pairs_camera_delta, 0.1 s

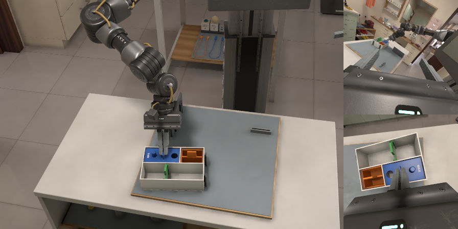R -26 112 1313, 2 98 21, -100 0 9, 3. L 521 -194 1273, -98 18 -1, -16 -85 50, 110. Camera 1918, -6 -72 -69

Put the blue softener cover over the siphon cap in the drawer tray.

R: position x=+0 y=+3 z=+3 rotation rx=+0.2 ry=-0.1 rz=+0.0 grip=-3 | L: position x=+0 y=-1 z=+0 rotation rx=+0.0 ry=-0.1 rz=-0.1
